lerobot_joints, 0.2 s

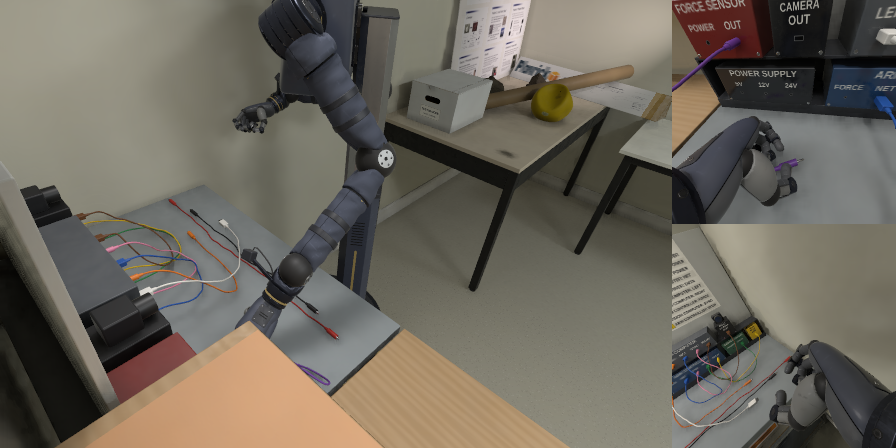R joints -42 4 11 125 73 -54 -9, 281 -122 223, 3 85 -53, 100 -4 0, 15, tips 17 25 106, 18 68 107, 6 44 74, -10 40 66, -21 39 59. L joints -41 4 41 84 54 -12 20, 148 548 25, 51 -9 -86, -18 -98 0, 10, tips 18 -29 107, 17 -65 108, 6 -44 74, -10 -40 66, -21 -39 60. Torso joints 882. Base. Camera -91 1106 786, 4 -81 -59, -99 -9 6
{"right_j1.pos": -41.7, "right_j2.pos": 3.9, "right_j3.pos": 11.0, "right_j4.pos": 125.2, "right_j5.pos": 73.0, "right_j6.pos": -54.3, "right_j7.pos": -8.7, "right_grip.pos": 16, "right_thumb_x.pos": 17.4, "right_thumb_y.pos": 25.4, "right_thumb_z.pos": 106.2, "right_index_x.pos": 17.6, "right_index_y.pos": 67.8, "right_index_z.pos": 107.4, "right_middle_x.pos": 6.3, "right_middle_y.pos": 43.6, "right_middle_z.pos": 74.0, "right_ring_x.pos": -9.8, "right_ring_y.pos": 40.2, "right_ring_z.pos": 65.8, "right_little_x.pos": -21.0, "right_little_y.pos": 39.4, "right_little_z.pos": 59.1, "left_j1.pos": -40.6, "left_j2.pos": 3.9, "left_j3.pos": 41.3, "left_j4.pos": 84.1, "left_j5.pos": 54.4, "left_j6.pos": -12.2, "left_j7.pos": 20.4, "left_grip.pos": 11, "left_thumb_x.pos": 17.6, "left_thumb_y.pos": -29.3, "left_thumb_z.pos": 106.6, "left_index_x.pos": 17.4, "left_index_y.pos": -65.3, "left_index_z.pos": 108.0, "left_middle_x.pos": 6.5, "left_middle_y.pos": -43.7, "left_middle_z.pos": 74.5, "left_ring_x.pos": -9.9, "left_ring_y.pos": -39.7, "left_ring_z.pos": 66.5, "left_little_x.pos": -21.4, "left_little_y.pos": -39.0, "left_little_z.pos": 59.9, "t1.pos": 881.6, "forward.pos": 0.0, "left.pos": 0.0, "turn_left.pos": 0.0}

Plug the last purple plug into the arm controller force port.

{"right_j1.pos": -41.7, "right_j2.pos": 3.9, "right_j3.pos": 11.0, "right_j4.pos": 125.2, "right_j5.pos": 73.0, "right_j6.pos": -54.3, "right_j7.pos": -8.7, "right_grip.pos": 15, "right_thumb_x.pos": 18.0, "right_thumb_y.pos": 25.4, "right_thumb_z.pos": 106.6, "right_index_x.pos": 17.6, "right_index_y.pos": 67.8, "right_index_z.pos": 107.3, "right_middle_x.pos": 6.3, "right_middle_y.pos": 43.5, "right_middle_z.pos": 73.3, "right_ring_x.pos": -9.8, "right_ring_y.pos": 40.1, "right_ring_z.pos": 65.8, "right_little_x.pos": -21.5, "right_little_y.pos": 39.4, "right_little_z.pos": 58.5, "left_j1.pos": -40.5, "left_j2.pos": 4.0, "left_j3.pos": 40.9, "left_j4.pos": 83.5, "left_j5.pos": 54.7, "left_j6.pos": -11.6, "left_j7.pos": 20.2, "left_grip.pos": 11, "left_thumb_x.pos": 17.5, "left_thumb_y.pos": -29.4, "left_thumb_z.pos": 106.6, "left_index_x.pos": 17.2, "left_index_y.pos": -65.8, "left_index_z.pos": 107.9, "left_middle_x.pos": 6.5, "left_middle_y.pos": -43.8, "left_middle_z.pos": 74.6, "left_ring_x.pos": -9.9, "left_ring_y.pos": -39.7, "left_ring_z.pos": 66.6, "left_little_x.pos": -21.3, "left_little_y.pos": -39.0, "left_little_z.pos": 60.0, "t1.pos": 881.6, "forward.pos": 0.0, "left.pos": 0.0, "turn_left.pos": 0.0}
